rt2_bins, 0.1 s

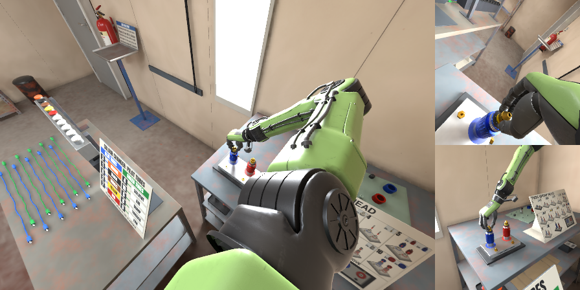R 360 -534 986, 3 -11 -99, 100 0 3, 12, tips 13 30 124, 24 56 126, 6 58 125, -10 41 59. Base. Head -52 50. Camera 97 -61 1644, 40 -51 -77, -79 -61 0

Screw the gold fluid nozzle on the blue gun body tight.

0 127 128 128 135 126 104 255 129 129 127 128 127 128 127 127 128 128 128 128 128 128 128 128 128
